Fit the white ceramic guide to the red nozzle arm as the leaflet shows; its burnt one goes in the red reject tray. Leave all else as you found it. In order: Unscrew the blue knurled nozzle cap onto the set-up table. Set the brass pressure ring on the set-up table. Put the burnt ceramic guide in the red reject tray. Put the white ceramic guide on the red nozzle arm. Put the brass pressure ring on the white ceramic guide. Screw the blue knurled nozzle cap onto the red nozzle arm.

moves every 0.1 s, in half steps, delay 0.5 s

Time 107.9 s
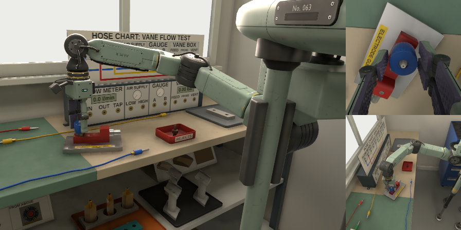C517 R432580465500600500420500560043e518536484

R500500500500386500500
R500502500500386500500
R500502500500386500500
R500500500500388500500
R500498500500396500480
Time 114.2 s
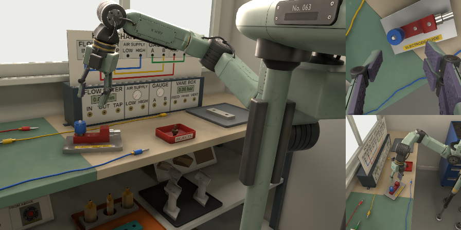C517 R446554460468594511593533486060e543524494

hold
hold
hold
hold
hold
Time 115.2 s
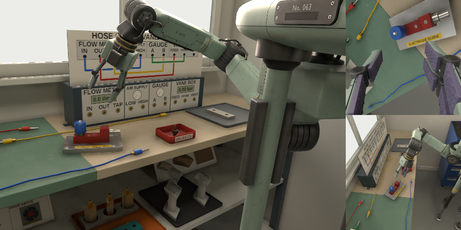C517 R452549458455588515588546488060e551524497

hold
hold
hold
hold
hold
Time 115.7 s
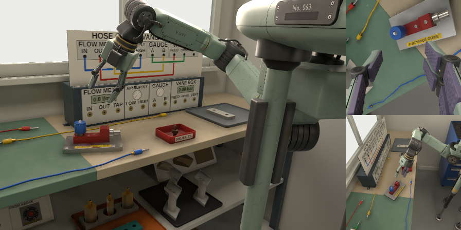C517 R452549458455588515588546488060e550524497

done
